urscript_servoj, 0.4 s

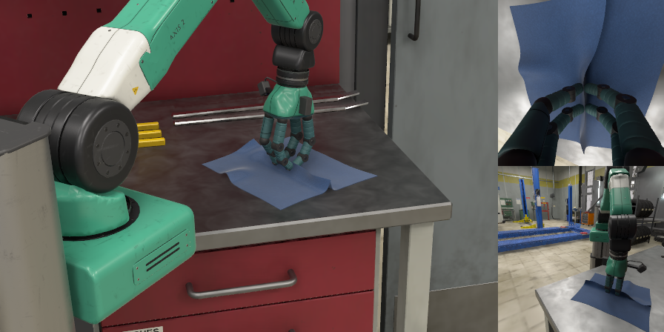R joints -3 56 79 4 53 18, 606 37 902, -14 5 -99, 94 -31 -15, 0, tips 18 -3 146, 18 12 145, -18 13 146, -18 -2 145. Torso joints 858. Camera -613 -727 1533, 75 52 -41, 56 -83 -3
servoj([-0.0439, 0.9707, 1.3834, 0.0650, 0.9273, 0.3175])
rq_move(255)
set_thumb([0.018, -0.003, 0.146])
set_index([0.018, 0.012, 0.145])
set_middle([-0.018, 0.013, 0.146])
set_ring([-0.018, -0.002, 0.145])
set_torso([0.858])

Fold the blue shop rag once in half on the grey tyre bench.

servoj([-0.0190, 1.0897, 1.1270, 0.1052, 1.2201, 0.2832])
set_thumb([0.018, 0.020, 0.132])
set_index([0.018, -0.020, 0.126])
set_middle([-0.018, -0.019, 0.127])
set_ring([-0.018, 0.028, 0.124])
